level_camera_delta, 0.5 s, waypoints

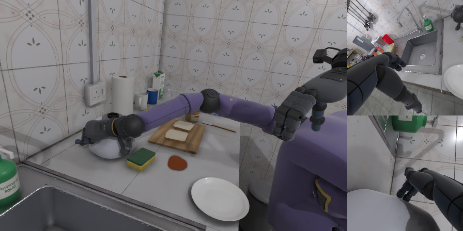R -259 361 636, -45 56 69, -89 -20 -41, 0, tips 44 84 67, 26 39 106, 7 39 106. L 248 123 324, 0 100 0, 89 0 45, 83, tips 17 11 104, 26 -92 107, 7 -92 107. Camera 436, 4 36 93, 99 -12 0

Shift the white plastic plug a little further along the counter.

R502452492491504499500t501500501i500502501m500501500 L500500500500500500500
